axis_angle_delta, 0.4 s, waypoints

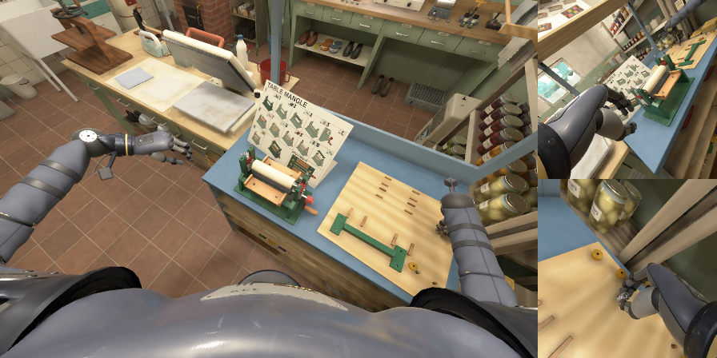R 366 -630 39, 0 0 -100, -24 -97 0, 9, tips 15 34 124, 24 57 125, 6 58 125, -10 40 64, -21 39 57. L 481 301 251, 18 -40 -90, -37 82 -43, 20, tips 15 -30 125, 24 -64 126, 7 -64 126, -10 -40 66, -22 -39 59. Base. Camera 119 4 747, 52 3 -85, 6 -100 0

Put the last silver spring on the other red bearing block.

right position: 0.0 0.0 3.6; rotation: -0.78 -0.63 -0.02 0.1; gripper: 0.0; thumb: 0.1 1.2 -0.3; index: -0.1 -0.5 -0.2; middle: -0.1 -0.7 -0.3; ring: 0.0 0.0 -0.5; little: 0.0 0.0 -0.4
left position: 0.0 0.0 0.0; gripper: 2.0; thumb: 0.0 0.1 0.0; index: 0.0 0.0 0.0; middle: 0.0 0.0 0.0; ring: 0.0 0.0 -0.1; little: 0.0 0.0 0.0
base: 0.0 0.0 0.0
